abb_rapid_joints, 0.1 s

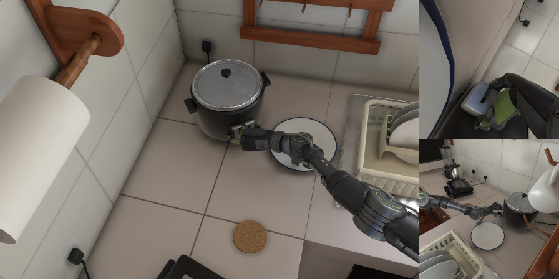R joints 96 18 -53 41 -32 37 -3, 695 -531 974, 60 -74 -31, 78 62 1, 75, tips 14 4 114, 25 96 111, 7 94 114, -12 46 56, -25 44 52. Torso joints 758. Camera 479 201 1979, 25 -54 -80, -95 -30 -10
MoveAbsJ [95.9,18.0,-52.8,40.8,-31.6,36.6,-3.1], vmax, fine, tool0;
g_MoveTo 74.7;
Set_thumb [14.4,4.2,113.6];
Set_index [25.4,95.9,111.1];
Set_middle [6.5,94.4,114.3];
Set_ring [-11.8,46.1,56.2];
Set_little [-25.4,44.1,51.6];
Set_torso [757.7];

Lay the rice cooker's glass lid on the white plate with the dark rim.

MoveAbsJ [99.8,12.6,-54.9,54.0,-27.4,41.7,-7.5], vmax, fine, tool0;
g_MoveTo 59.9;
Set_thumb [18.0,41.0,108.6];
Set_index [25.0,80.9,113.8];
Set_middle [6.2,74.1,113.3];
Set_ring [-11.9,46.1,56.7];
Set_little [-25.3,44.1,51.6];
